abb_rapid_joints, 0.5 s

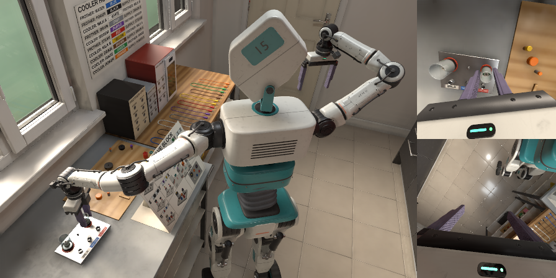R joints -4 124 34 107 -49 102 -146, 330 -345 417, 0 0 -100, 0 100 0, 128. L joints 89 128 -111 75 97 -69 -161, 21 736 52, 0 0 -100, 96 -29 0, 40. Torso joints 395. Base. Camera -815 407 1156, 74 -16 -65, -19 -98 3
T_ROB_R: MoveAbsJ [-4.3,123.6,33.7,107.5,-48.6,102.4,-146.2], vmax, fine, tool0;
T_ROB_R: g_MoveTo 128.0;
T_ROB_L: MoveAbsJ [88.7,127.9,-111.1,74.9,97.1,-69.1,-161.1], vmax, fine, tool0;
T_ROB_L: g_MoveTo 39.5;
Set_torso [395.2];
Set_base [0.0,0.0,0.0];

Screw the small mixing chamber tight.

T_ROB_L: MoveAbsJ [87.5,127.6,-111.2,75.0,97.6,-68.5,-143.6], vmax, fine, tool0;
T_ROB_L: g_MoveTo 39.7;
Set_base [0.0,0.1,0.0];
